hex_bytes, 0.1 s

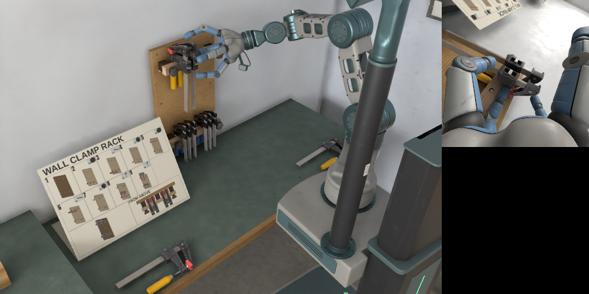R -81 665 1335, -96 23 -16, -27 -91 30, 106, tips 0 -62 157, 123 0 139, 0 63 158, -32 0 158. Base. Camera 1119, 0 61 79, 100 0 0

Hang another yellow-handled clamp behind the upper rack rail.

7FA816791800800800577800800800800800800800800800800800800800800800
